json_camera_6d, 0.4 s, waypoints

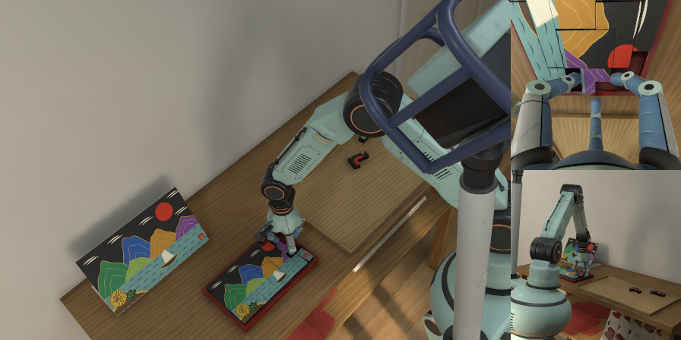R 91 199 1434, 14 68 72, -23 -68 69, 47, tips 0 -33 147, 28 17 147, -25 14 145. Base. Camera 1221, -13 -68 -73
{"arm": {"position": [0.091, 0.199, 1.434], "rotation": [-0.962, 0.267, -0.061, -0.234, -0.684, 0.691], "gripper": 0.047, "thumb": [0.000, -0.033, 0.147], "index": [0.028, 0.017, 0.147], "middle": [-0.025, 0.014, 0.145]}, "base": [0.000, 0.000, 0.000]}

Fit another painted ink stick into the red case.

{"arm": {"position": [0.089, 0.196, 1.431], "rotation": [-0.943, 0.333, 0.006, -0.223, -0.645, 0.731], "gripper": 0.057, "thumb": [0.000, -0.037, 0.147], "index": [0.032, 0.018, 0.147], "middle": [-0.030, 0.017, 0.146]}, "base": [0.000, 0.000, 0.000]}
